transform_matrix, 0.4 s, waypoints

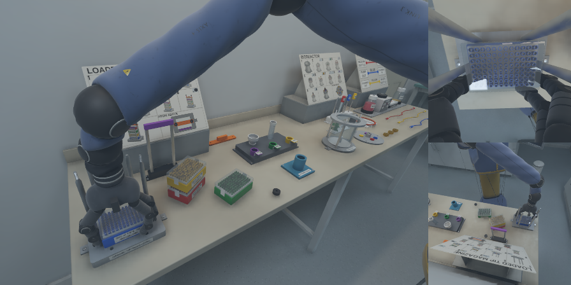R 807 164 54, 2 -1 -100, -53 -85 0, 103, tips 0 -65 176, 15 76 176, -15 45 178. Base. Camera 433 357 542, 44 -74 -50, -85 -53 4
matrix: 0.848 -0.530 0.017 0.807 -0.530 -0.848 -0.012 0.164 0.021 0.001 -1.000 0.054; gripper: 0.103; thumb: 0.000 -0.065 0.176; index: 0.015 0.076 0.176; middle: -0.015 0.045 0.178
base: 0.000 0.000 0.000

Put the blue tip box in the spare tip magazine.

matrix: 0.848 -0.530 0.018 0.799 -0.530 -0.848 -0.012 0.169 0.022 0.001 -1.000 0.057; gripper: 0.125; thumb: 0.000 -0.077 0.176; index: 0.015 0.087 0.177; middle: -0.015 0.067 0.178
